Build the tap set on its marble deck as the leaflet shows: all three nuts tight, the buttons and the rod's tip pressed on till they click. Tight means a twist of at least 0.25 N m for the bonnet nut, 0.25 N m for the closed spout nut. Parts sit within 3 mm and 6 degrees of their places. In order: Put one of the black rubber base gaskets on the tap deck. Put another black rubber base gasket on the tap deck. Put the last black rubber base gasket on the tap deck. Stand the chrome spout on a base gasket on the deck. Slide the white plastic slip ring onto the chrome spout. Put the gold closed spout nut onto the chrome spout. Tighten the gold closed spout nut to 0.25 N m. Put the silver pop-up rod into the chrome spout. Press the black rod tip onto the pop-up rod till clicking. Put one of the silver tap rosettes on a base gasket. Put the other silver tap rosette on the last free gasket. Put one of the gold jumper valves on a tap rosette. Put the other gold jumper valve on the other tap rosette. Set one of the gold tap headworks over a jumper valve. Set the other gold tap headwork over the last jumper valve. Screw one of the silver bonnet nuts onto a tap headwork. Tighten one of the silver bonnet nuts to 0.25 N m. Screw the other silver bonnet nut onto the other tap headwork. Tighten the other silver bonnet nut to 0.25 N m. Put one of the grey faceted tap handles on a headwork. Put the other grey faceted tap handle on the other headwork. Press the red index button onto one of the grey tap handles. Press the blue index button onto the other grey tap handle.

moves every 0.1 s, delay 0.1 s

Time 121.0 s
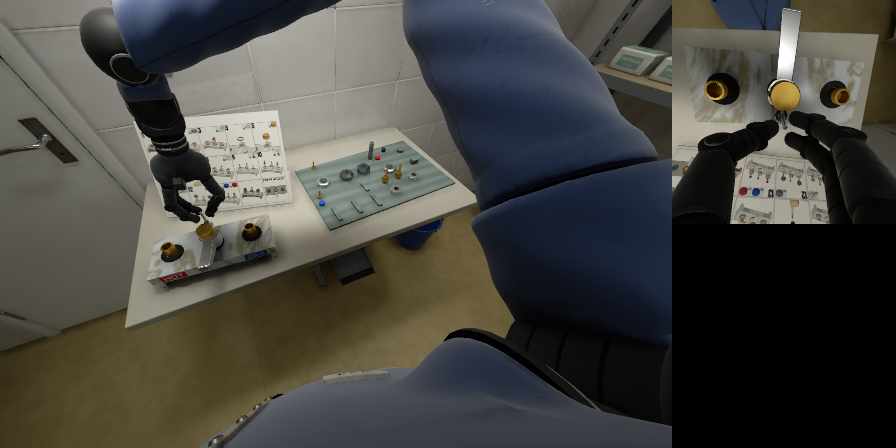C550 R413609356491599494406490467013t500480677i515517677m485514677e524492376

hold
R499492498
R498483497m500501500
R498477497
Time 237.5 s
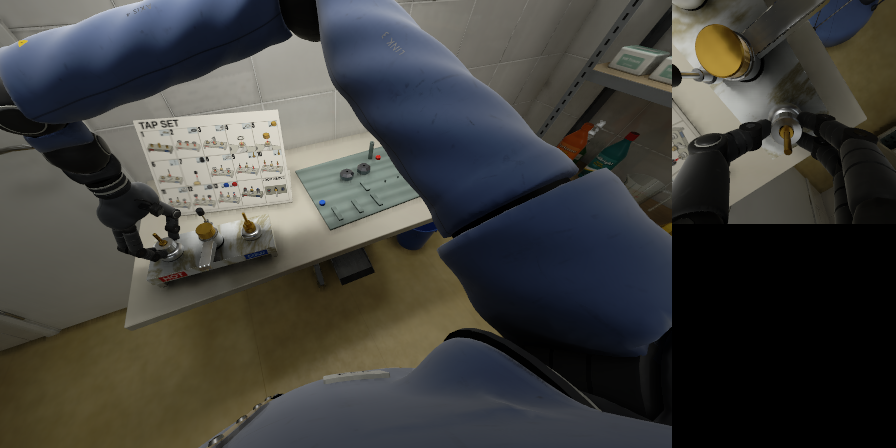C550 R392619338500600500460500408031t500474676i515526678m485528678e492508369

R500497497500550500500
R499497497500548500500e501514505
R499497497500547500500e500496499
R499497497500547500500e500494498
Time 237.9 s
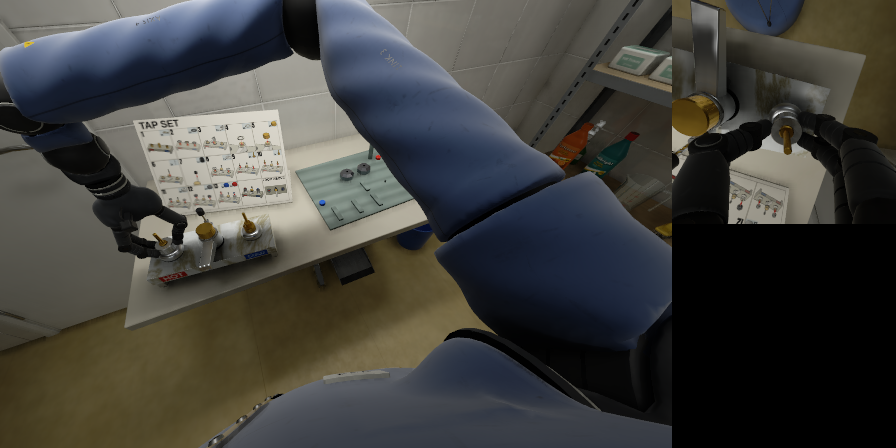C550 R392619338500600500409500458031t500474676i515526678m485528678e492515372

R499497497500550500500
R499497498499549500500e500510503
R499497498499547500500e500496499
R499497498500539500500e500492498
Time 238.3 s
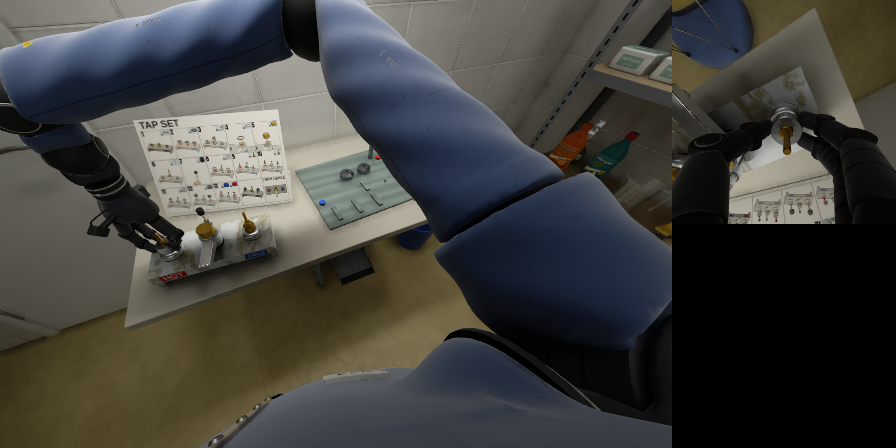C550 R392619337500600500404500526031t500474676i515526678m485528678e492515372

R499497498500522500500
hold
hold
R500497499501500500500t500516494i500489496m500489496e500495498
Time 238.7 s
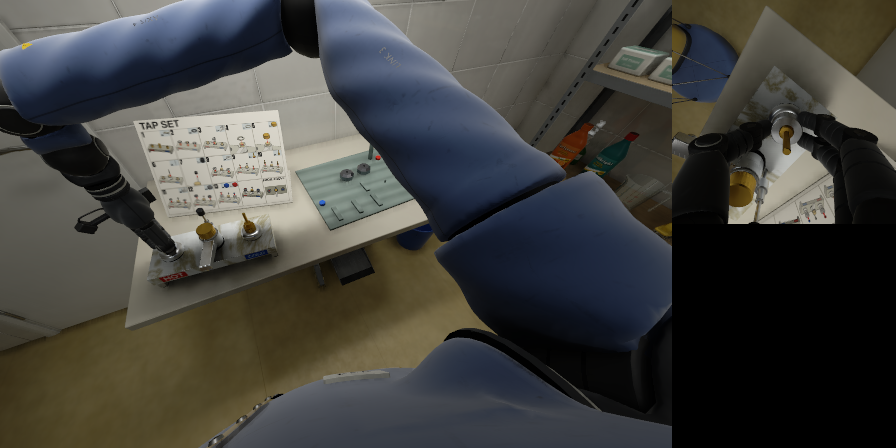C550 R392619337500600500419500559031t500474676i515526678m485528678e492513371

R500497499501498500500t500507498i500495499m500495499e500486495
R500497499500484500500t500499500i500501500m500501500e500477492
R500497499500468500500t500498500i500502500m500502500
R500498500500458501500t500497500i500503500m500503500e500482493
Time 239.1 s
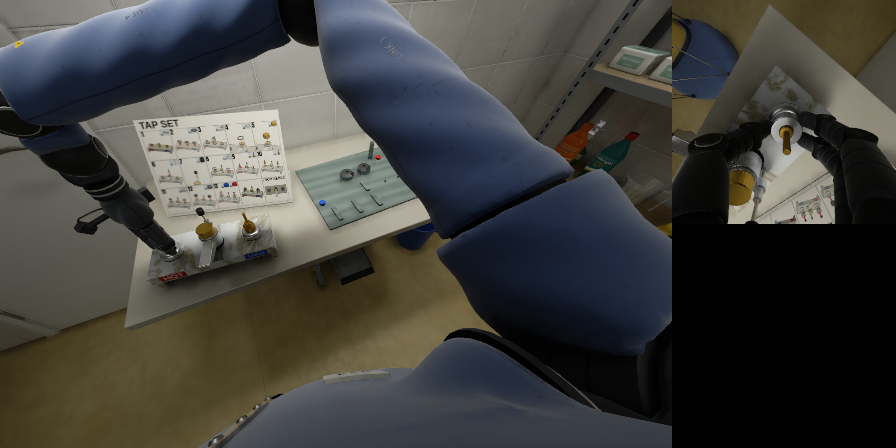C550 R392619337500600500414500552033t500473676i515527678m485529678e491507369

R500499500500453501500t500497500i500504500m500504500
R501499501500450500500t500497500
R500499500500449500500m500501500e498483491
R500499500500449500500t500498500
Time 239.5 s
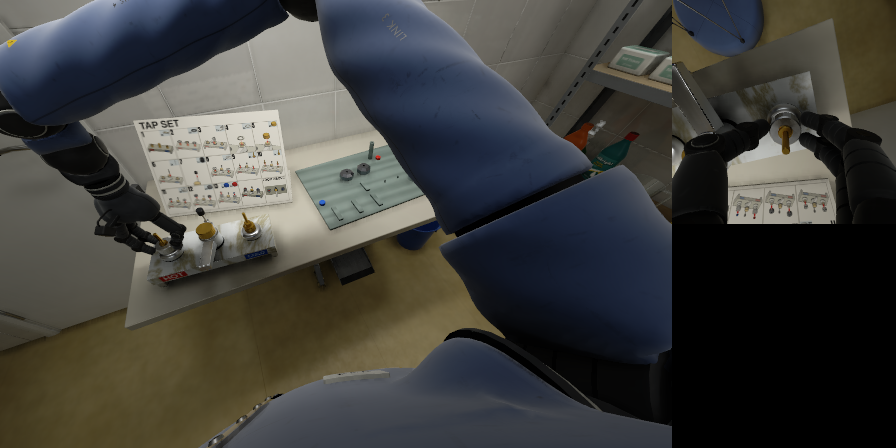C550 R392619338500600500401500489040t500469677i515531678m485533678e491500366

R500499499500451501500e499489494
R500499499500454501500t500499500
R500499500500455501500t500499500
R499499500501452500500
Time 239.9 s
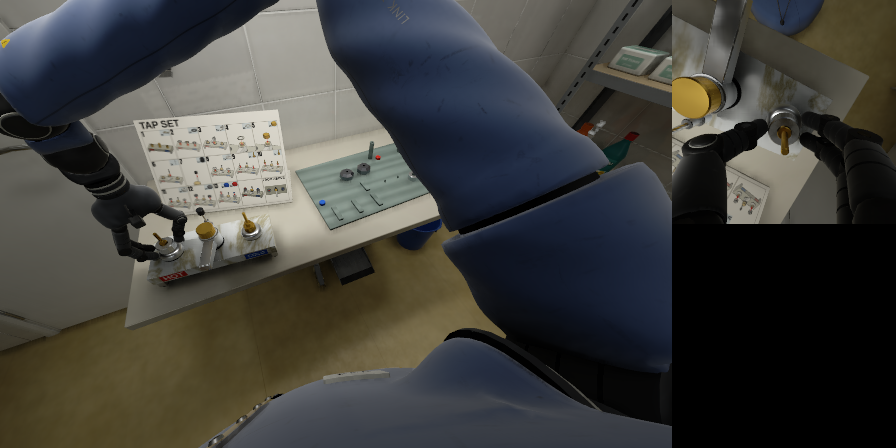C550 R392619338500600500432500427043t500467677i515532678m485533678e491494363

R499499499501450500500
R499499499500449500500e495482487
R499498500500449501500
R499499499500447501500e495480484
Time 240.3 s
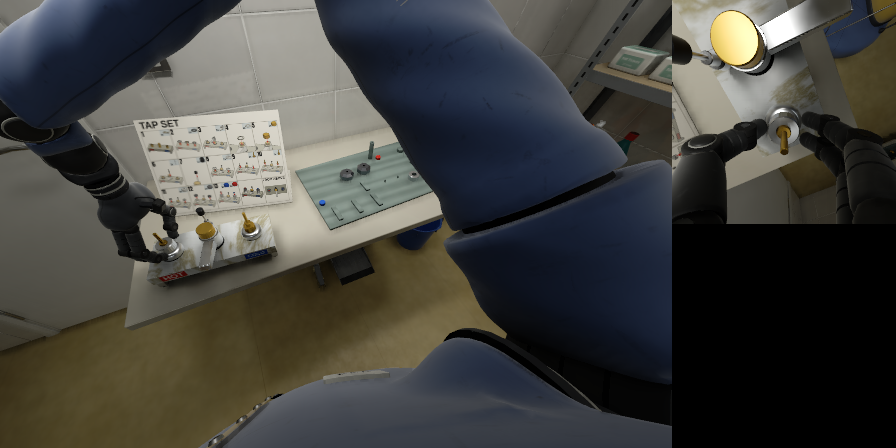C550 R392619338500600500496500400043t500466677i515532678m485533678e489486358

R499499498500446501500
R499499498500445500500
R499499499500447501500e493481481
R499499499500446501500
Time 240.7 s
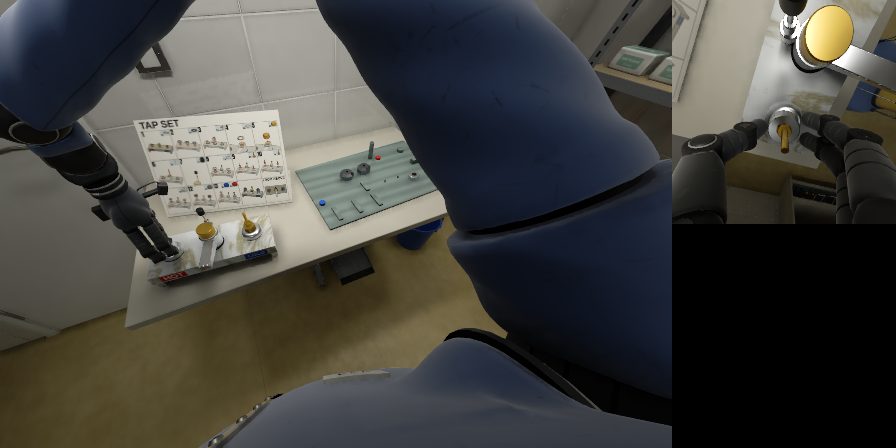C550 R391619338501600500567499426043t500466677i515532678m485533678e486478351

R500498498500446501500
R501499498500446501500
R501499498500446501500e491482476
R500499499501449501500
